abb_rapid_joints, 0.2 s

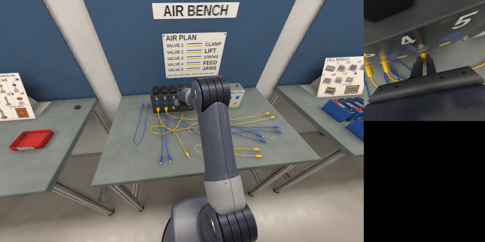R joints -7 51 67 -6 33 11, 711 62 57, 49 0 -87, -1 -100 0, 12. Torso joints 480. Base. Camera 21 145 657, 69 -8 -72, -11 -99 0
MoveAbsJ [-6.6,51.0,67.4,-6.1,32.7,11.5], vmax, fine, tool0;
g_MoveTo 12.1;
Set_torso [480.3];
Set_base [0.0,0.0,0.0];

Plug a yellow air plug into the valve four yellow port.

MoveAbsJ [-6.5,52.4,64.7,-5.9,33.6,11.2], vmax, fine, tool0;
g_MoveTo 0.2;
